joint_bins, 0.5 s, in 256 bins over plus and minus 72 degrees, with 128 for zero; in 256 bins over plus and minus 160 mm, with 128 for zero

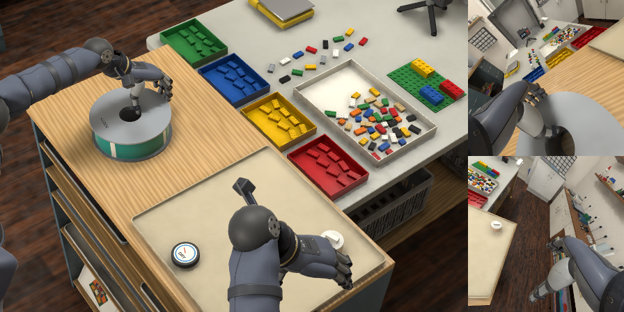R joints 102 13 -74 83 -115 96 -115, 596 4 1167, 0 0 -100, 100 0 0, 96, tips 15 -12 123, 21 106 124, 4 106 125, -13 107 122, -28 104 102. L joints 59 83 -65 53 108 -46 -20, 498 728 930, 7 -7 -100, -95 -29 -5, 65, tips 16 -7 124, 20 -87 125, 5 -86 125, -13 -85 122, -27 -83 109. Torso joints 681. Camera 250 -602 2218, 22 63 -74, 95 -30 3

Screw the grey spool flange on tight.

128 128 128 128 128 128 128 255 128 128 128 128 128 128 128 128 128 128 128 128 128 128 128 128 127 129 126 132 125 119 133 128 128 128 128 128 128 128 128 128 128 128 128 128 128 128 128
